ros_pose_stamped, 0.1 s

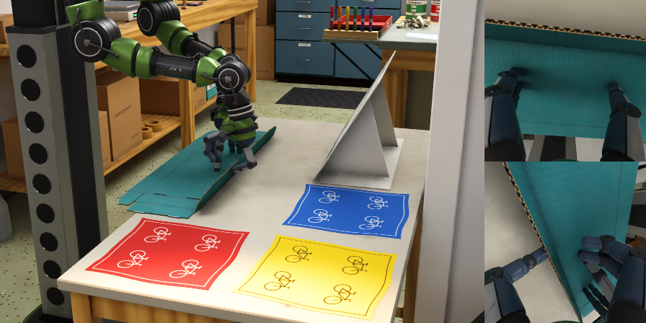R 452 -151 39, -41 7 -91, -90 15 41, 42, tips 0 -30 129, 12 29 130, -12 29 130. L 412 -16 16, 0 1 -100, 0 -100 -1, 126, tips 0 76 145, 12 -74 147, -12 -74 146. Base. Camera 1026 -1645 621, -31 89 -34, 95 33 -1
right_pose: {position: {x: 0.4522, y: -0.1508, z: 0.0388}, orientation: {x: 0.632, y: -0.746, z: -0.161, w: 0.138}}
right_gripper: {position: 0.0420}
right_thumb: {thumb_x: 0.0000, thumb_y: -0.0297, thumb_z: 0.1288}
right_index: {index_x: 0.0115, index_y: 0.0294, index_z: 0.1301}
right_middle: {middle_x: -0.0115, middle_y: 0.0294, middle_z: 0.1301}
left_pose: {position: {x: 0.4118, y: -0.0158, z: 0.0155}, orientation: {x: -1.000, y: -0.002, z: 0.000, w: 0.006}}
left_gripper: {position: 0.1261}
left_thumb: {thumb_x: 0.0000, thumb_y: 0.0761, thumb_z: 0.1451}
left_index: {index_x: 0.0115, index_y: -0.0739, index_z: 0.1467}
left_middle: {middle_x: -0.0115, middle_y: -0.0738, middle_z: 0.1464}
base: {forward: 0.0000, left: 0.0000, turn_left: 0.000}

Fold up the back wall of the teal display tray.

right_pose: {position: {x: 0.4482, y: -0.1515, z: 0.0402}, orientation: {x: 0.632, y: -0.746, z: -0.160, w: 0.135}}
right_gripper: {position: 0.0275}
right_thumb: {thumb_x: 0.0000, thumb_y: -0.0171, thumb_z: 0.1230}
right_index: {index_x: 0.0115, index_y: 0.0297, index_z: 0.1302}
right_middle: {middle_x: -0.0115, middle_y: 0.0297, middle_z: 0.1302}
left_pose: {position: {x: 0.4111, y: -0.0136, z: 0.0011}, orientation: {x: -1.000, y: -0.006, z: 0.001, w: 0.019}}
left_gripper: {position: 0.1182}
left_thumb: {thumb_x: 0.0000, thumb_y: 0.0712, thumb_z: 0.1472}
left_index: {index_x: 0.0115, index_y: -0.0647, index_z: 0.1495}
left_middle: {middle_x: -0.0115, middle_y: -0.0708, middle_z: 0.1484}
